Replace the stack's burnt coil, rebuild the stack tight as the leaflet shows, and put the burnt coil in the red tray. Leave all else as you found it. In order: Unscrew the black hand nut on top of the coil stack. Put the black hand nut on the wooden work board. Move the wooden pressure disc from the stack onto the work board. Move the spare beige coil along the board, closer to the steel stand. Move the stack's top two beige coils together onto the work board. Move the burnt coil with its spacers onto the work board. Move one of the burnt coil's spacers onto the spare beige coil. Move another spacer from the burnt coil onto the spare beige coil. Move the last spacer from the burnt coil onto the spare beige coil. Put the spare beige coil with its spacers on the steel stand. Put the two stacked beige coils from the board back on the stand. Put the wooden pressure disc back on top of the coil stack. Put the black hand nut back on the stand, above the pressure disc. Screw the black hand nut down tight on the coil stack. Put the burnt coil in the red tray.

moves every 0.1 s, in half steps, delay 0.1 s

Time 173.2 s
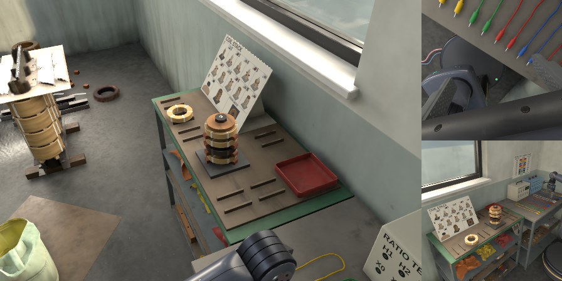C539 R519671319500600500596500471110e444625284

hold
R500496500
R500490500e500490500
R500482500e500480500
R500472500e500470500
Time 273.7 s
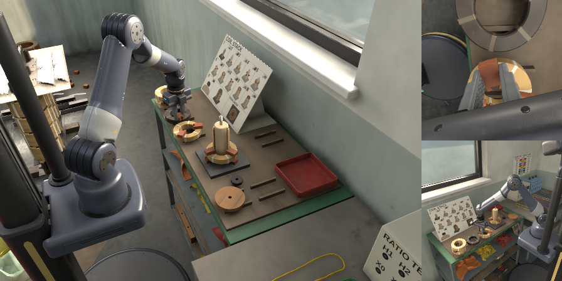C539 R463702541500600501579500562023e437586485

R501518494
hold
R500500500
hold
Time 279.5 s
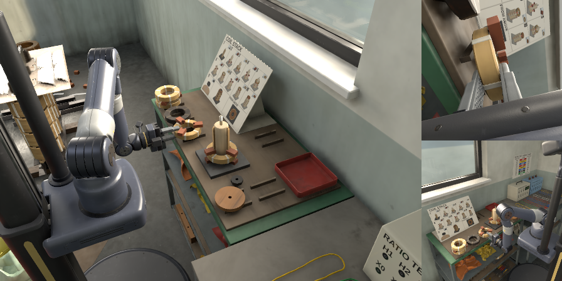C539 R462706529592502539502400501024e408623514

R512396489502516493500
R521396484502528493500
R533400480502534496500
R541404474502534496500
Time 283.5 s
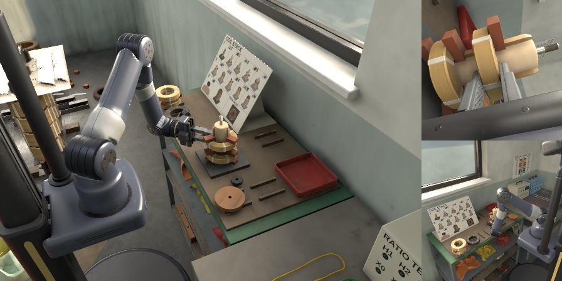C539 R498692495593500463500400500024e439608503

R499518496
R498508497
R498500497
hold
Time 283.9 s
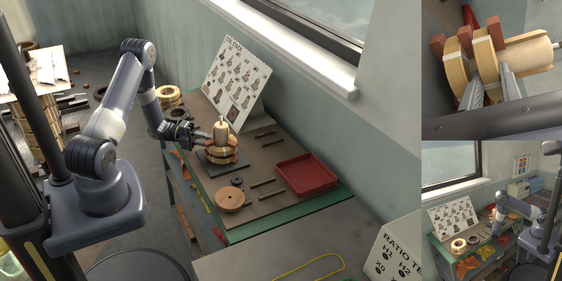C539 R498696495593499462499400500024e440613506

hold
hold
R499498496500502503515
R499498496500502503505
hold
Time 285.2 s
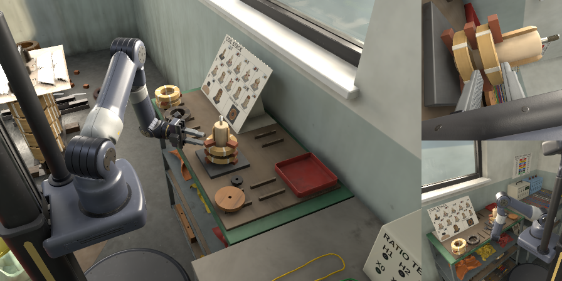C539 R487696499592500462500400500029e431613508

R437496546500488500500
R422498567500480500500
R421504581500474500500
R428508587500472500500
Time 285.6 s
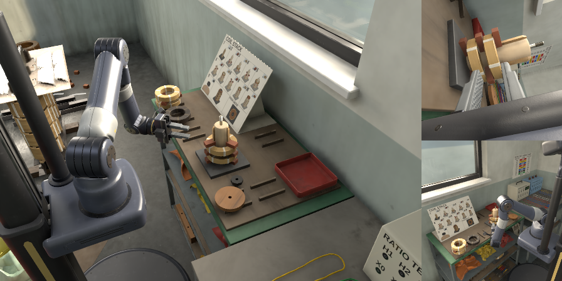C539 R472695511596500473500400500029e417613510

R433512591500472500500
R434516595500472500500
R434516598500472500500
R434516598500472500500
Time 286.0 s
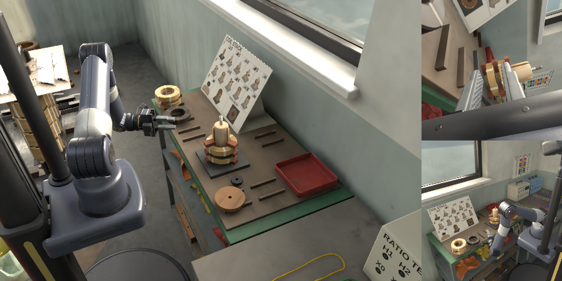C539 R457699532600500493500400500029e403617512

R434516595500472500500
R434516598500470500500
R434516598500470500500
R434516598500470500500
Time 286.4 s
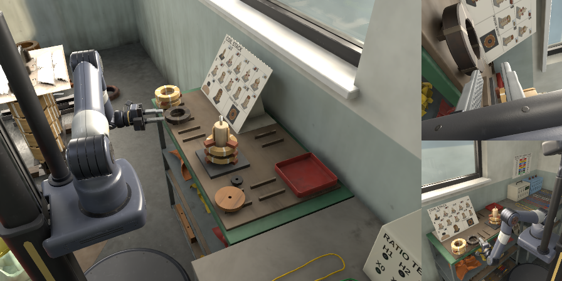C539 R442702553599500514500400500029e393624512

R433518601501470502500
R439516599501472502500
R454518595500476500500
R471520587500482500500
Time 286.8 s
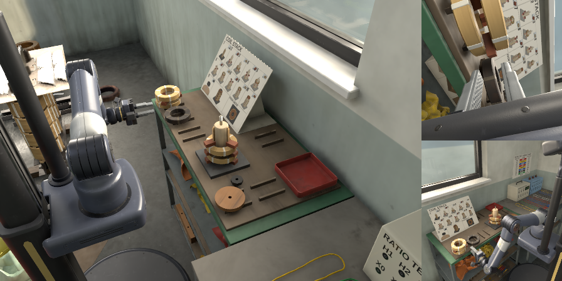C539 R428706575594500533500400500029e386633513

R496518561
R514510532
R514504512500498500500
hold
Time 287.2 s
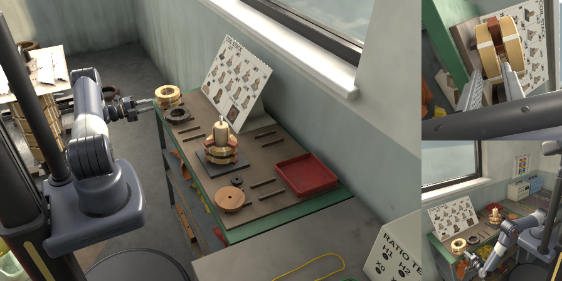C539 R427709586592500538500400500029e387642515

hold
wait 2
R503500498
R507500500
R516500505
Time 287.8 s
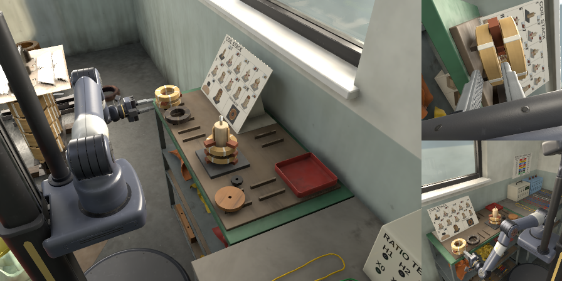C539 R427709587592500539500400500029e387642515

R527498509
R534498512
R534498512
R526500508
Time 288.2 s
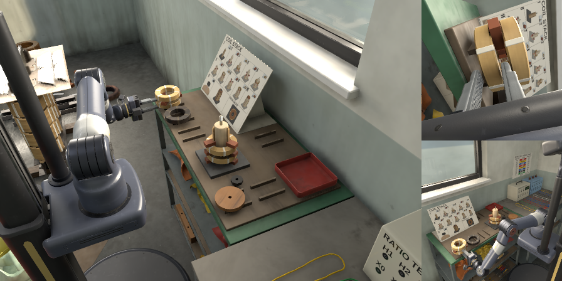C539 R432709589592500539500400500029e391642516

R515500503
R507498502
hold
hold
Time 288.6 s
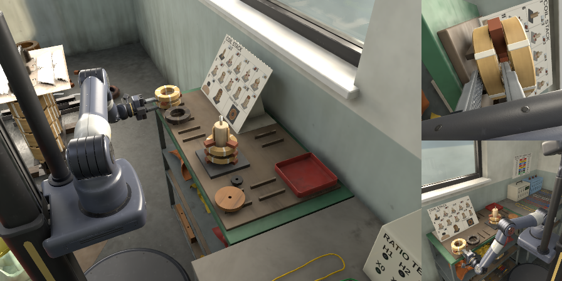C539 R436710590592500539500400500029e393643517

R500498497500500500482
hold
hold
hold
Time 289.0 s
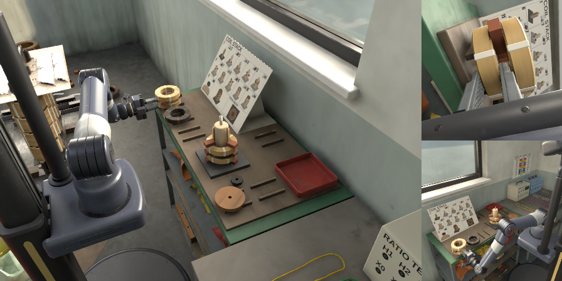C539 R436709590592500539500400500024e393643517

hold
hold
R502486499
R502468499
R502434496500502500500
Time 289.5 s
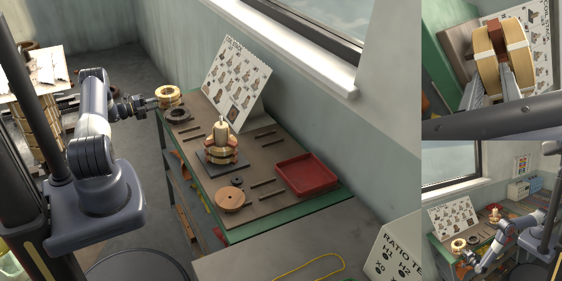C539 R436709590592501539501400500024e393642517

R506400491504506495500
R517388472506514491500
R530396454504520492500
R543414437504524492500
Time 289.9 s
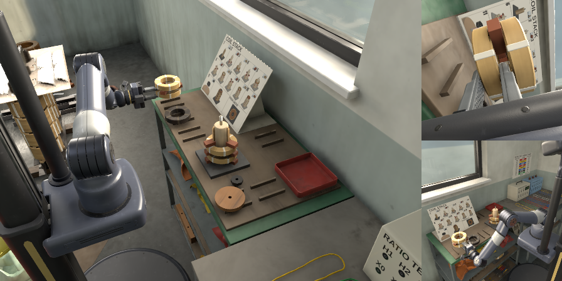C539 R439691586595503532503400501024e394627514

R550430424501524492500
R554444416501526492500
R555448413502526493500
R556452412501524492500
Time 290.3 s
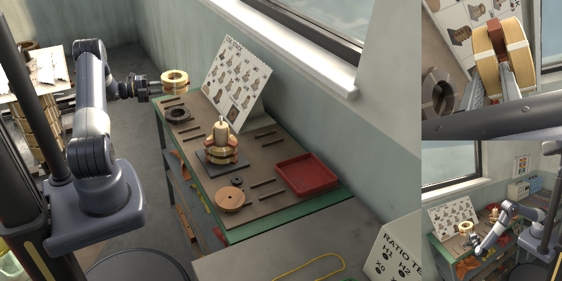C539 R450679570599503513503400500024e399613509

R556452412501524492500
R558452408501526492500
R553454412500526493500
R555452408500526493500
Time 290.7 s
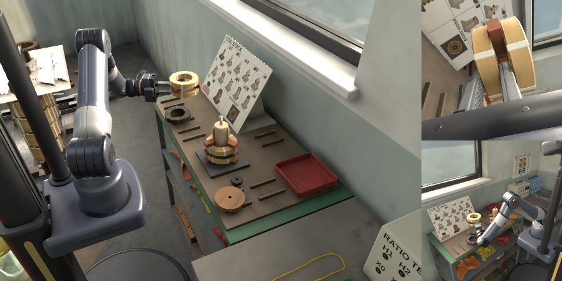C539 R463670551600503495503400500024e406602504

R553454412498526491500
R555456410498526491500
R555458410500526493500
R555462410500524493500
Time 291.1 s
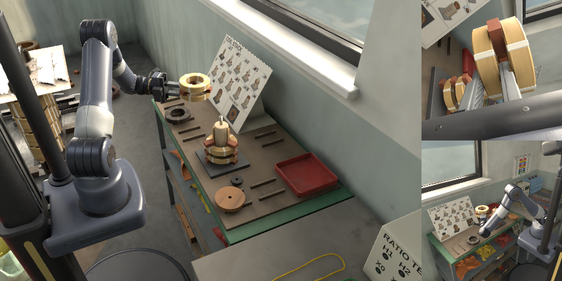C539 R475662532597503475503400499024e415593497

R557466409497526492500
R557474406497526492500
R558482408497526492500
R558490411497522492500
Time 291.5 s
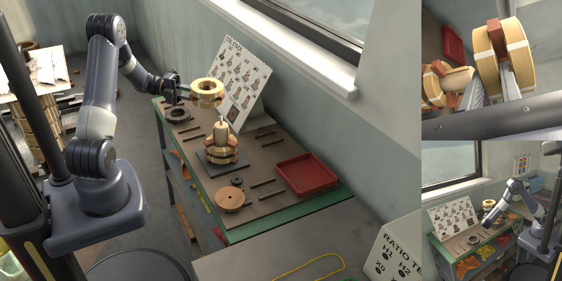C539 R488657512590503457503400498024e424587490

R552498420495518494500
R540498440495512494500
R524496462
R509494483
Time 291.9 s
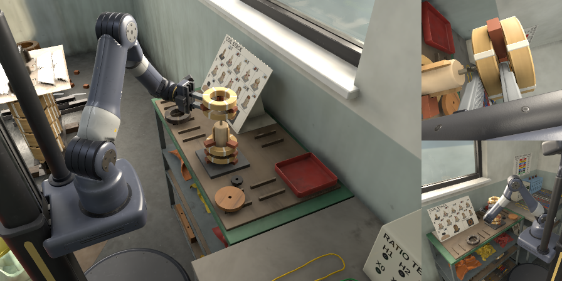C539 R498658497585503447503400498024e432586486

hold
hold
R499492498497500492500
R498492497496500491500
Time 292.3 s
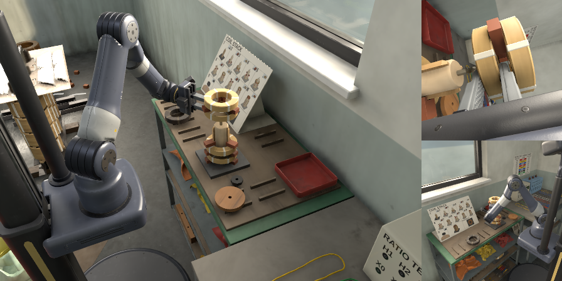C539 R499658497585503447502400499024e433585485

hold
R499492498494500492500
hold
hold
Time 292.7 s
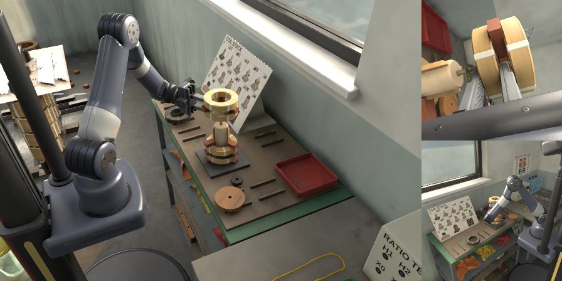C539 R499659497585500447501400500024e434586486

hold
hold
R499490496497500492500
R498488494
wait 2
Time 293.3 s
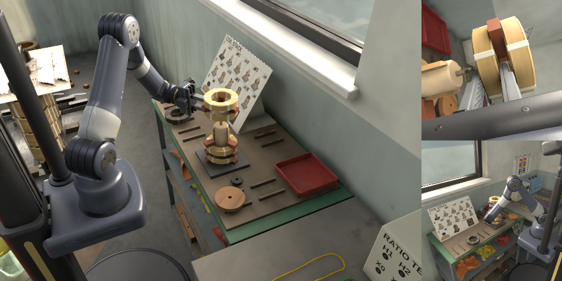C539 R499658496585500447500400500024e434586486

hold
R499502498
R498516497
R499530496
R499536496
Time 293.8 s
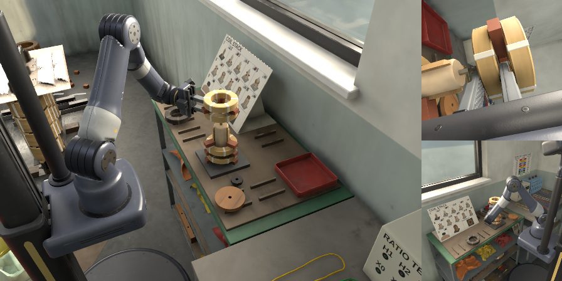C539 R499661496585500447500400500024e434588488

R499534496
R498530497
R498524497
R498520497
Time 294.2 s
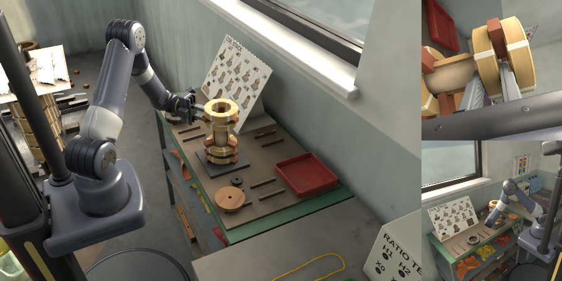C539 R499670496585500447500400500024e436594493

R499518496
R499520496
R499518496
R498518497
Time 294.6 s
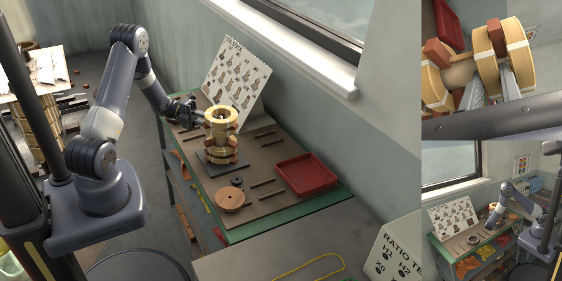C539 R499676496585500447500400500024e438598497

R498518497
R499518496
R499518496
R499518496
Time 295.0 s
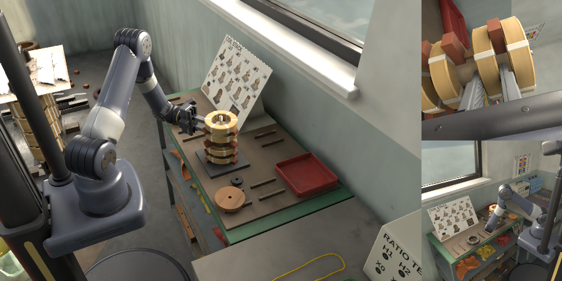C539 R499682496585500447500400500024e439603500

R499512498
R499506498
hold
hold
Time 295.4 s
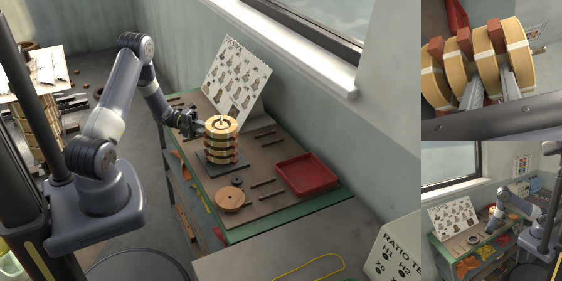C539 R499686496585500447499400500024e439607502

hold
hold
R499496496500500503515
R499496496500500503505
R496498498
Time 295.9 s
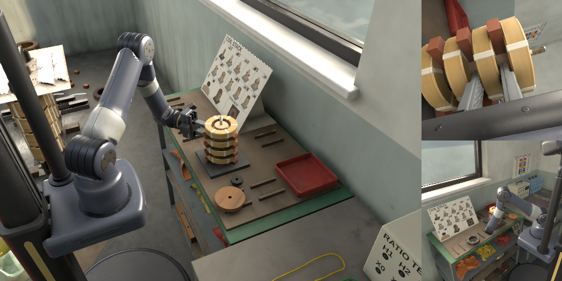C539 R499686496585500447500400499030e439606502

R483498508
R471498517
R458498524
R453498524
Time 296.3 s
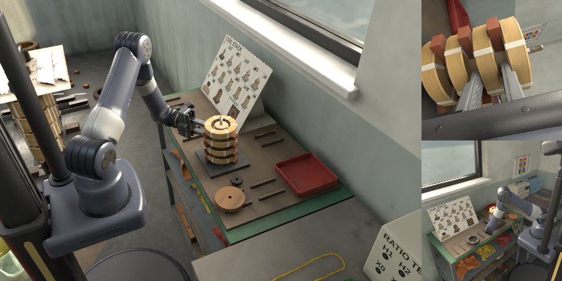C539 R496686498585500447500400500029e437606503

R455494504506502508500
R463490475512502519540
R472482433521500534540
R479476400530500545540
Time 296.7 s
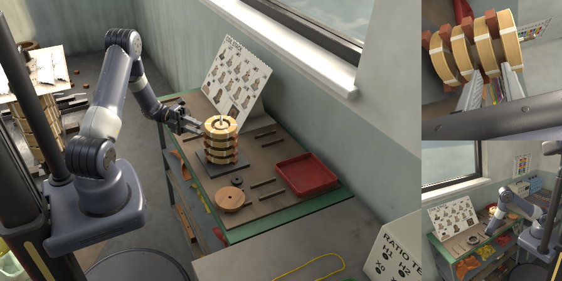C539 R486685499584508447507400496030e430601501

R489476383533502550540
R497480377534502555540
R508490381533500553540
R517498384534500552540
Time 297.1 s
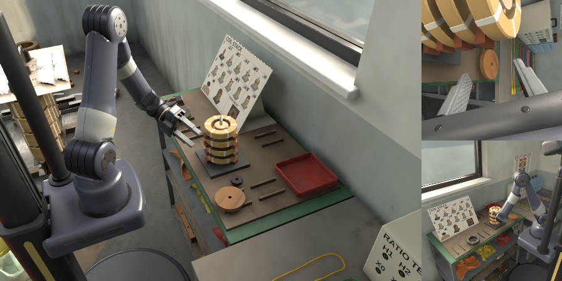C539 R484681475574549453542413474066e429575471

R527508397532502549535
R537514409528502544500
R543520422527500542500
R549524435525500539500
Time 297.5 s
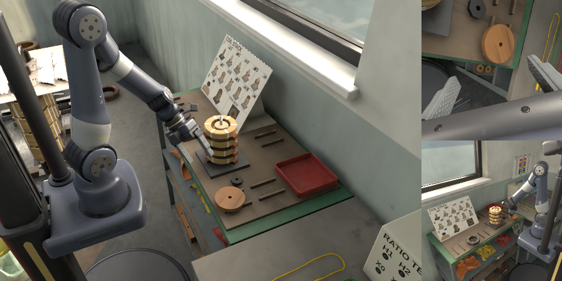C539 R489682452548582469569442456102e426564440

R557530439523500537500
R564542449526500541500
R568554461527498542500
R560552480525498536500
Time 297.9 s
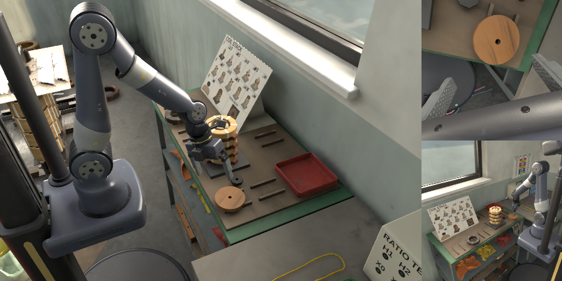C539 R499688440525595483580470449110e438566435

R540540497518500527500
R518522504508500514500
R507508502
R500500500
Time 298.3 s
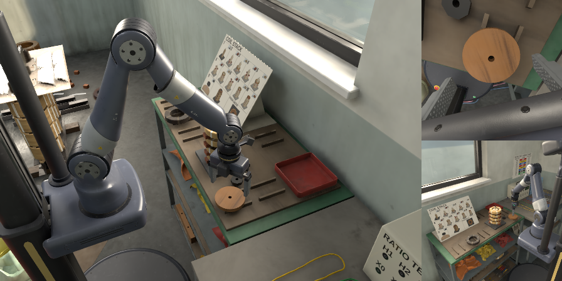C539 R511698437500600500585500447110e458574432

hold
hold
hold
R498500501
hold
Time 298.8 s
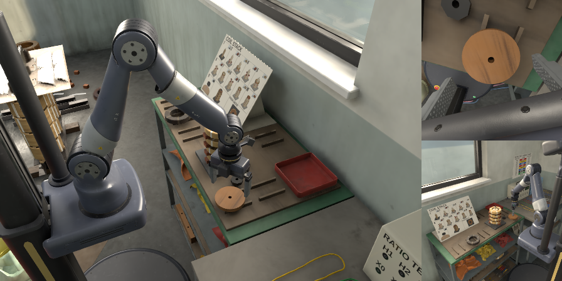C539 R511698437500600500585500447110e458575433

hold
R498520501
R498542501
R498556501
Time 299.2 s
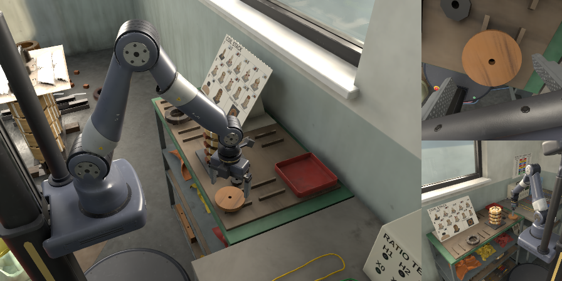C539 R511702438500600500585500447110e459575433

R498554501
R498540501
R500522500
R499508498
